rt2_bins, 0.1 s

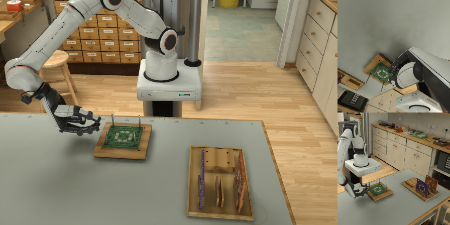R 513 -228 84, -4 97 -22, -2 -22 -98, 10, tips 22 51 177, 34 82 178, 9 82 177, -14 59 91, -31 56 83. Base. Camera 1461 36 772, -83 0 -56, 0 100 1

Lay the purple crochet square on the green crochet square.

0 128 128 129 128 128 128 235 128 127 128 128 128 128 128 128 129 128 127 129 128 128 128 128 128 128
